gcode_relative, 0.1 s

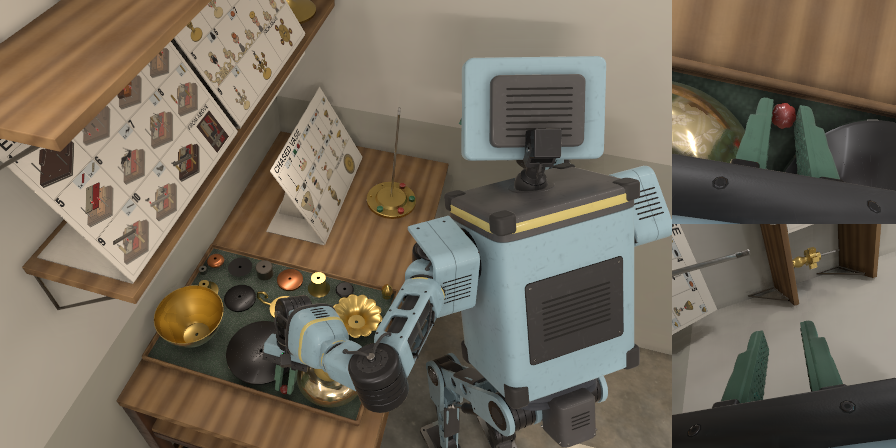R 477 -34 341, 62 70 34, -23 -25 94, 29. L 26 638 29, -37 28 -88, 60 80 0, 20. Base. Camera -591 700 1274, 64 -21 -74, -32 -95 -1

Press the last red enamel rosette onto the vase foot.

T2 G91 G1 X3.4 Y-3.3 Z14.5 A0.0 B0.0 C0.0 S0.1
